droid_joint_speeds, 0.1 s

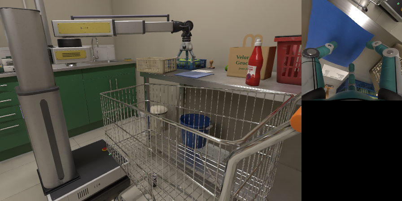R joints 34 168 168 0 -90 -124, 696 -431 982, 0 0 -100, 0 100 0, 80, tips 0 -48 146, 42 24 146, -42 24 146. Torso joints 749. Camera -302 -1211 1112, 61 73 -31, 76 -65 -3

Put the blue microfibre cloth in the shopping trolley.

[0.00, 0.000, 0.000, 0.00, 0.00, 0.00, 0.43, 0.000, 0.000, 0.000, 0.000, 0.000, 0.000, 0.000, 0.000, 0.000, -0.100]
